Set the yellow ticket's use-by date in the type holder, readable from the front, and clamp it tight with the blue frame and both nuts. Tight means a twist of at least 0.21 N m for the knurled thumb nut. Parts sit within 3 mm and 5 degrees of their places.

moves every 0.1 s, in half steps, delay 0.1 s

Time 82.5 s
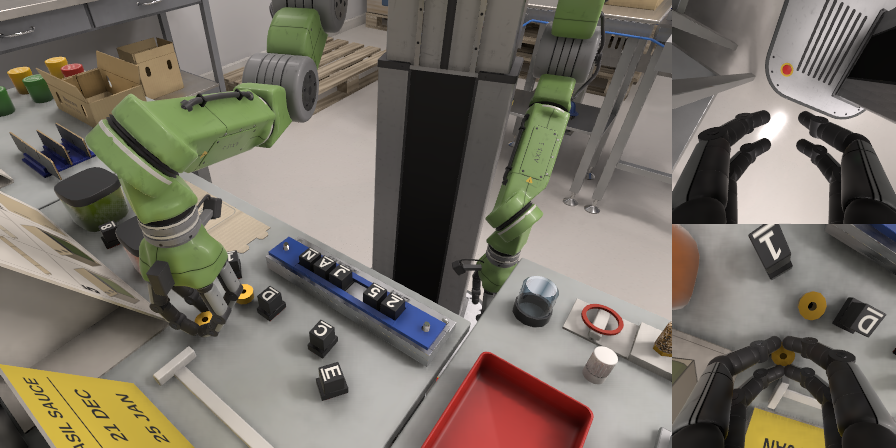C540 R452616343500600500597500477001t518489644i518507643m482507643r482493643e476568414 L574689404500600500506500600030t518523647i518477646m482477646r482523646e600571452

Rt500497501i500506502
Rt500503500i500497500m500497500r500502500
Rt500506500i500493499m500495500r500505500
hold
Rt500505500i500494500m500495500r500505500
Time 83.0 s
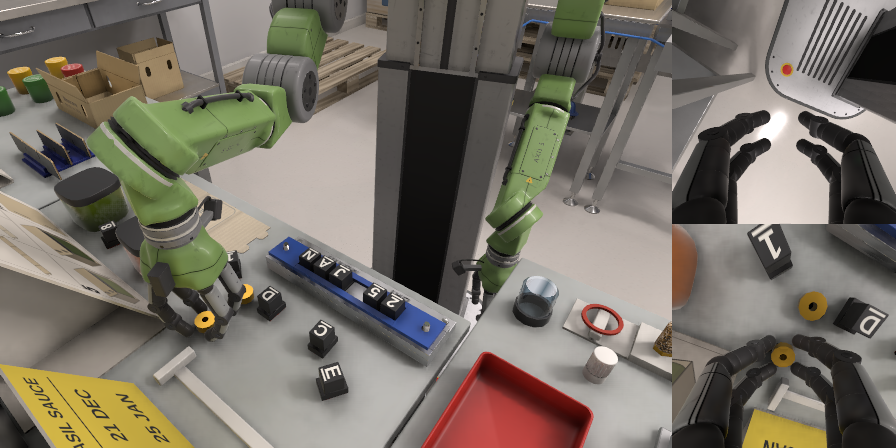C540 R452616343500600500597500477014t518485647i518516647m482514647r482484647e476569415 L574689404500600500506500600030t518523647i518477646m482477646r482523646e600571452

Rt500505500i500495500m500495500r500506500
Rt500505500i500495500m500495500
Rt500505500i500495500m500494500r500506500
Ri500499499m500497499r500502499
Rt500506497i500492496m500492496r500508496
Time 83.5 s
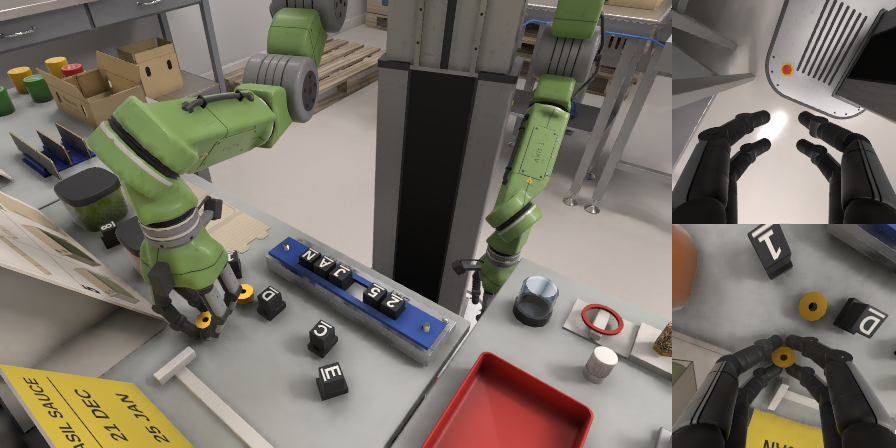C540 R452616343500600500597500477001t519492647i518509647m482508648r482491647e476569415 L574689404500600500506500600030t518523647i518477646m482477646r482523646e600571452

Rt500510494i500485492m500485492r500515492
Rt500513492i500480489m500480489r500520489
Ri500481490
R500494502i500482491r500518491
R500478502m500483491
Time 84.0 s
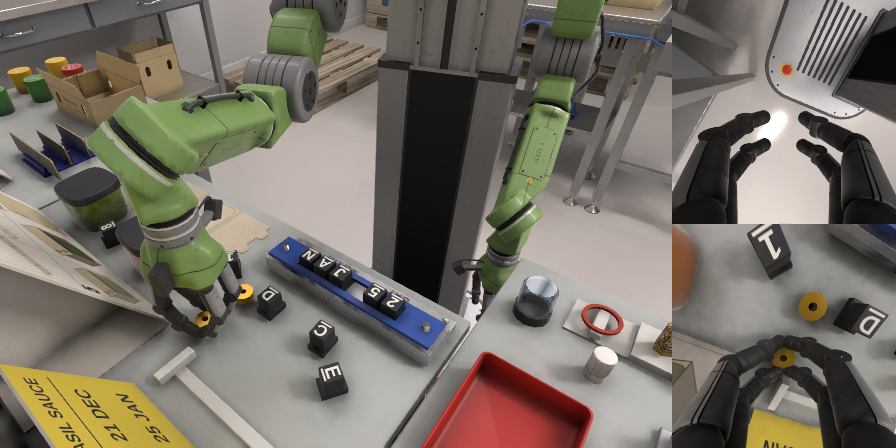C540 R452616343500600500597500477000t519495645i518506645m482505645r482494645e476569415 L574689404500600500506500600030t518523647i518477646m482477646r482523646e600571452

R506460501498496500500t499507497i500488495m500491496r500510496
R524452498498476500500
R547452497500450500500
R568458494502428500500t499509496i500486494m500489495r500512494
R582468491502414501500t499511495i500484492m500487493r500514493e530478495 Le500502500
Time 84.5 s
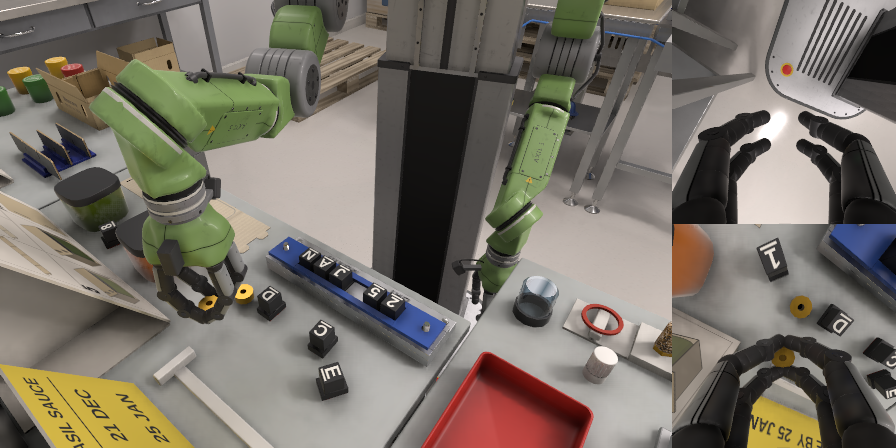C540 R459606342500600499600500502000t519495646i518507645m482502645r482496645e479565414 L574689404500600500506500600030t518523647i518477646m482477646r482523646e600571452

R584480490502410501500t499512494i500482491m500486492r500516492e533476499 Le500504500
R582488491500410500500m500485492e531482499 Le500504500
R580494491500408498500r500516491e528496496
R582496491500408498500e529500491
R582498491500410500500e528498489
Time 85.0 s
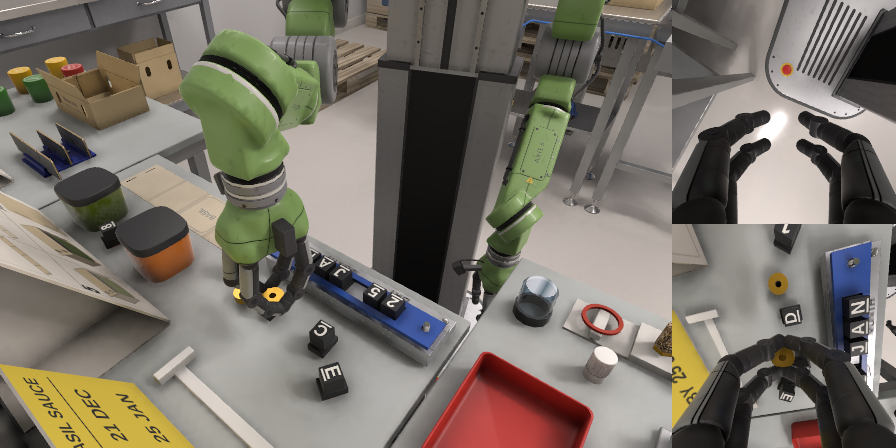C540 R479602340499600500572501570000t520495646i518506645m482502645r482495645e486562413 L574689404500600500506500600030t518523647i518477646m482477646r482523646e600572452

R582500491500410500500i500482491e531496491
R584500490500408500500e530502487 Le500498500
R584498490500408498500
R582498491500410498500
R580498491500412500500
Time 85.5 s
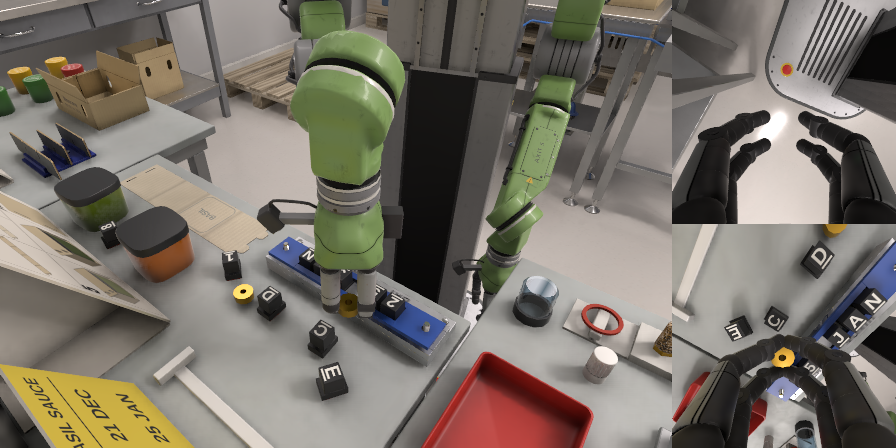C540 R501602337499600500495500600000t520495646i518506645m482502645r482495645e494562410 L574689404500600500506500600030t518523647i518477646m482477646r482523646e600572452

R574498493500418500500
R562498494500430498500
R551500496500444498500
R536498498500458498500
R518498500500478500500
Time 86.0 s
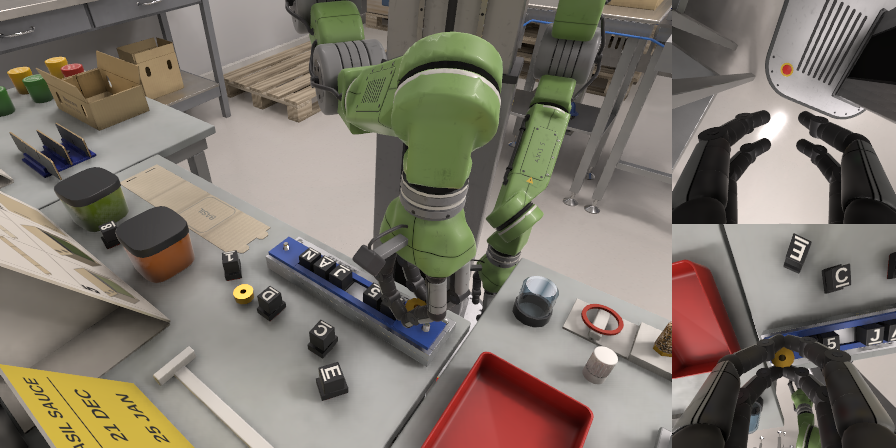C540 R520602335499600500432499574000t520495646i518506645m482502645r482495645e502562406 L574689404500600500506500600030t518523647i518477646m482477646r482523646e600572452

R506496501498492500500
hold
hold
hold
hold
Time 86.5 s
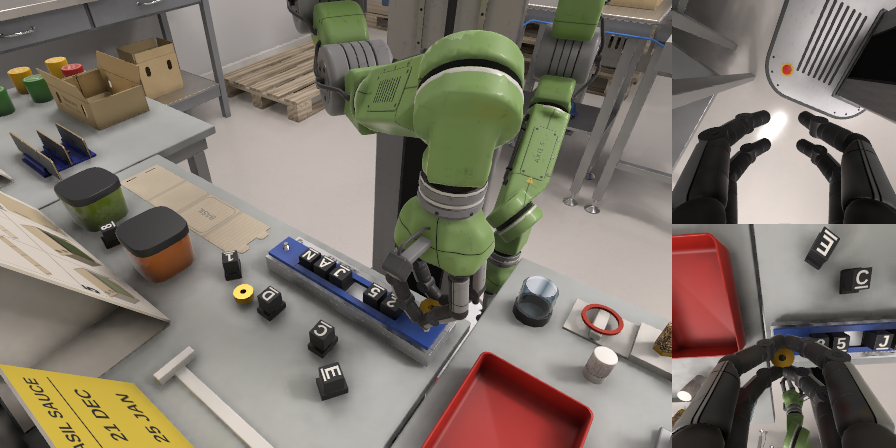C540 R522602334499600500425500566000t520495646i518506645m482501645r482495645e503562406 L574689404500600500506500600030t518523647i518477646m482477646r482523646e600572452

R497510505
R497520505
R497522505
R499516502500500498500
R499514504
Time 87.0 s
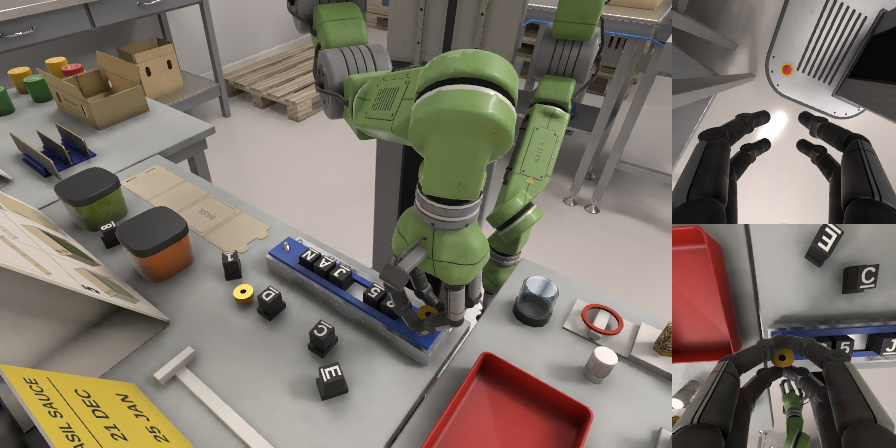C540 R522607335500600500425500566000t520495646i518506645m482502645r482495645e503564407 L574689404500600500506500600030t518523647i518477646m482477646r482523646e600572452

R499510502
hold
hold
hold
R499502502500544500500
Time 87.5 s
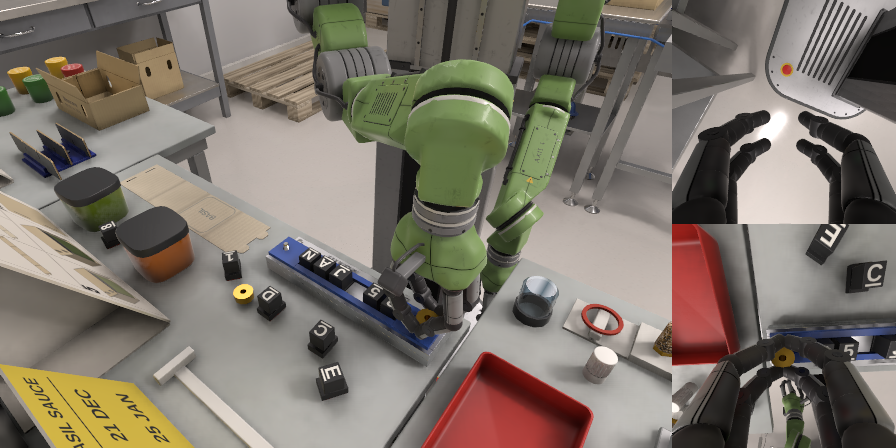C540 R522608335500600499425500566000t520495645i518506645m482502645r482496645e503565407 L574689404500600500506500600030t518523647i518477646m482477646r482523646e600572452

R499502502500588500500
R499502502502606500500r500516492
R498502500502608500500
R498502500500608500500m500485491e500494502
R497500503500608500500
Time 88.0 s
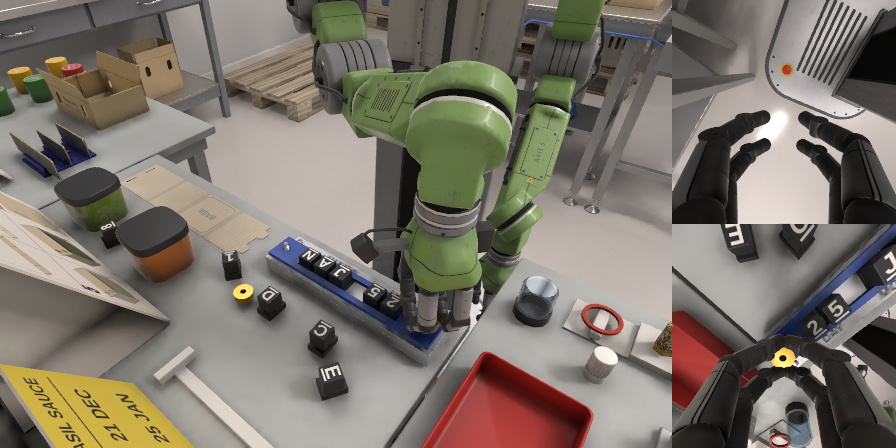C540 R522608335500600500496500600000t520495645i518506645m482503645r482497645e503562407 L574689404500600500506500600030t518523647i518477646m482477646r482523646e600572452

R497500503500608500500
R496502501500608500500i500482491
R497502503500608500500
R495500503500608500500
R495500503500608500500e499492504
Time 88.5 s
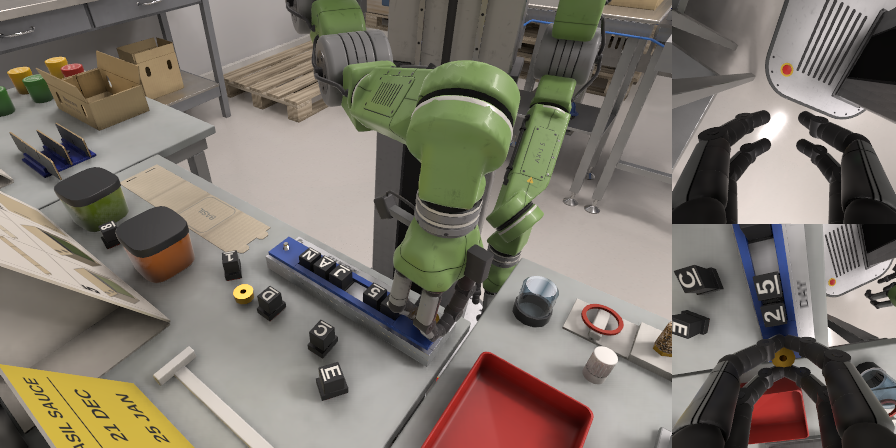C540 R523608335500600500581500558000t520495645i518506645m482503645r482497645e503560408 L574689404500600500506500600030t518523647i518477646m482477646r482523646e600572452

R495500503500608500500
R495500505500608500500
R497500505500608498500
R497500505500608500500
R497500505500608500500
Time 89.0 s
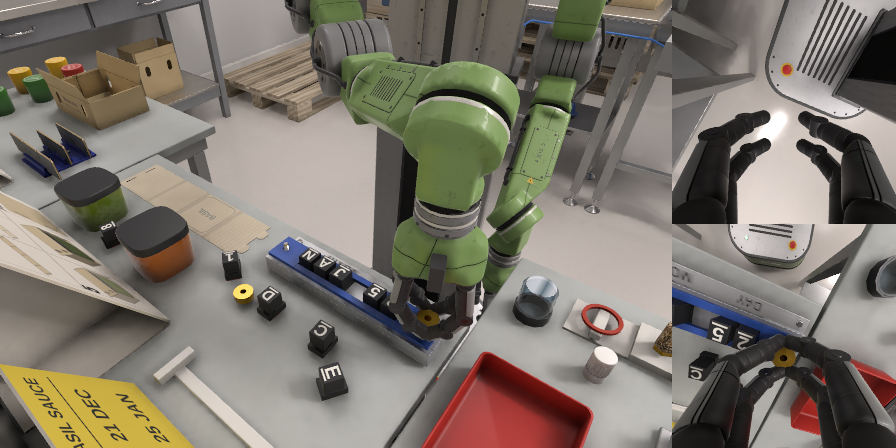C540 R522608335500600500589500455000t519495645i518506645m482504645r482498644e502555409 L574689404500600500506500600030t518523647i518477646m482477646r482523646e600572452

R497500505500608500500e499492504
R497500505500608500500
R497500505500606500500
R497500505500608500500
R497500505500608500500
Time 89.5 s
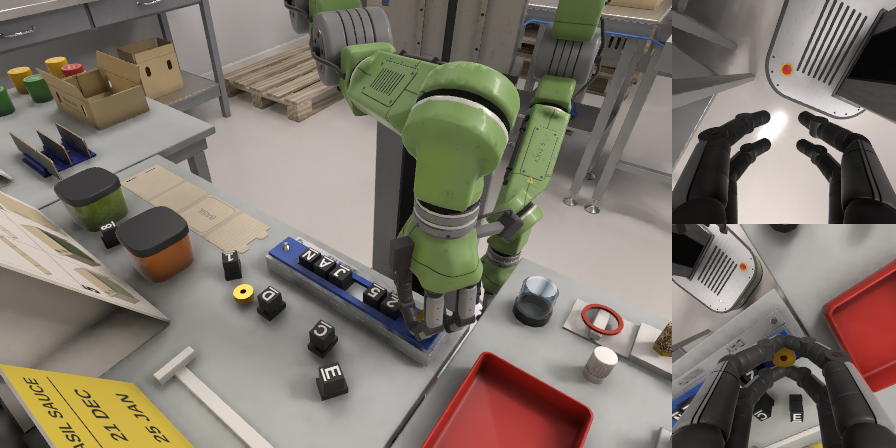C540 R522608335500600500512500401000t519495645i518506646m482504645r482498644e502551409 L574689404500600500506500600030t518523647i518477646m482477646r482523646e600572452

R497500505500608500500
R499500504500608500500e500490502
R499500504500608500500
R499500504500606500500
R499500504500606500500
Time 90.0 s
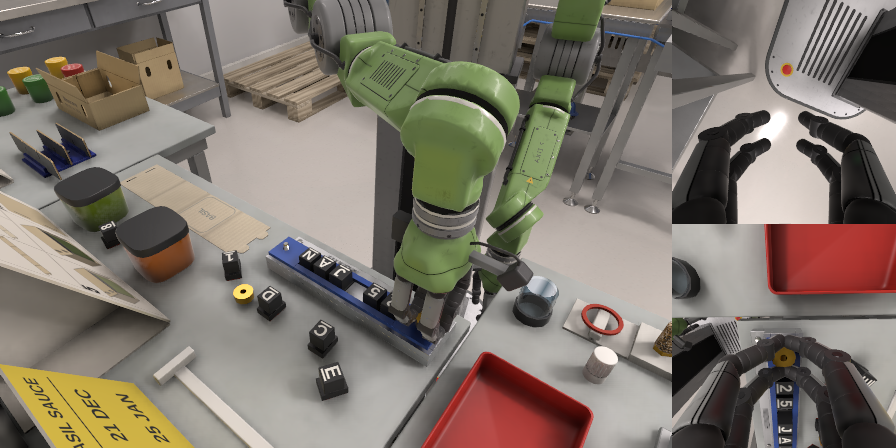C540 R522608335500600500423500436000t519495645i518506645m482503645r482497645e502547409 L574689404500600500506500600030t518523647i518477646m482477646r482523646e600572452

R499500504500608500500
R499500504500608500500
R499500504500608500500e500488500
R499500504500600500500
R499500502500564500500
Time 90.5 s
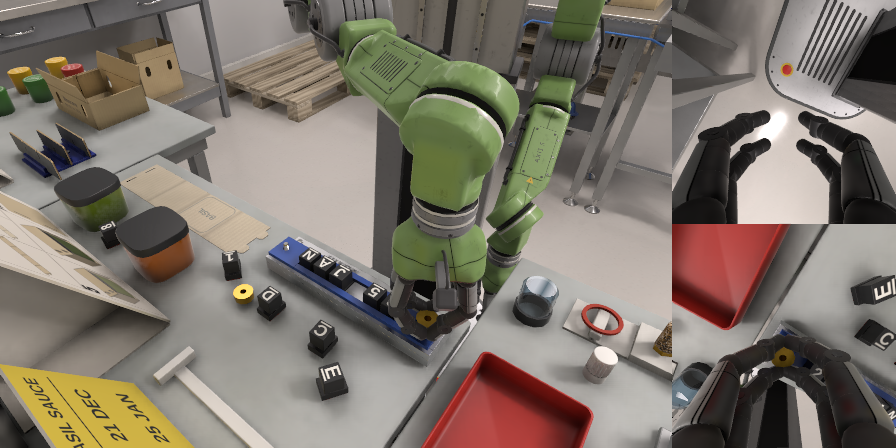C540 R522608335500600500402500519000t520495645i518506645m482502644r482496645e502544410 L574689404500600500506500600030t518523647i518477646m482477646r482523646e600572452

hold
hold
hold
R499498502500500500500
hold
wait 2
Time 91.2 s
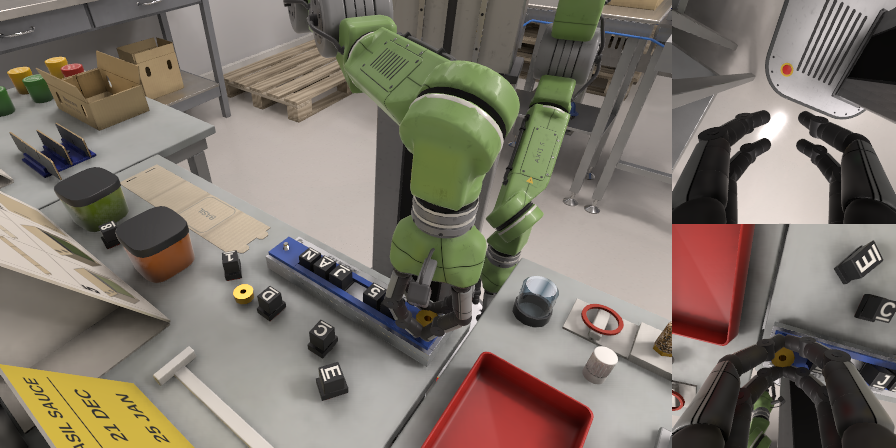C540 R522608335500600500407500537000t520495645i518506645m482502644r482496645e502543410 L574689404500600500506500600030t518523647i518477646m482477646r482523646e600572452

R500500502t499511495i500483492m500487493r500515492
R500500502500496500500t499503498i500492496m500496497r500506496
R499500502500492500500t499492500i500506500m500510501r500492500
R499498502500486500500t499486501i500512501m500517502r500485501
R500496502500466500500t499485501i500514501m500520503r500483502
R500494500500442500500t499488501i500512501m500516502r500485502
R500496500500416500500t499496500i500504500m500505501r500494501
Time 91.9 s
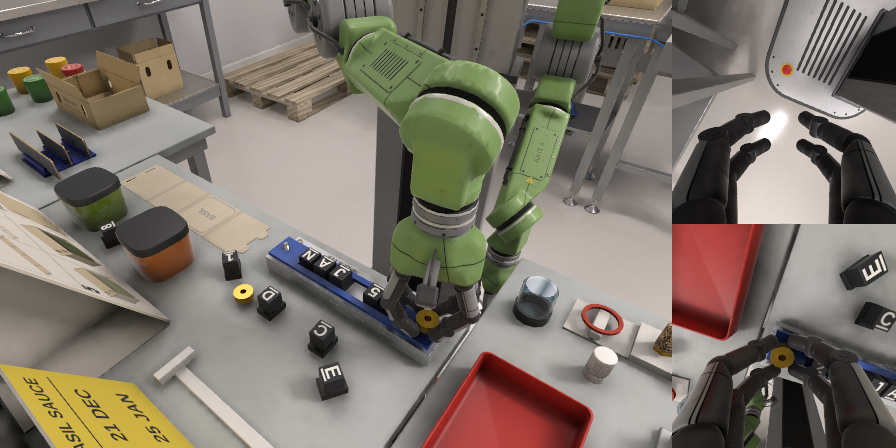C540 R522608335500600500403500524015t519484646i518515646m482515646r482485646e502543410 L574689404500600500506500600030t518523647i518477646m482477646r482523646e600572452

R500498500500398500500t500501500r500500501
R500500502500390500500i500498500m500497500r500502500
R500498500500388500500t500502500r500503500e500522500 Le500498500
R499498502500388500500
R499498502500388500500t500501500
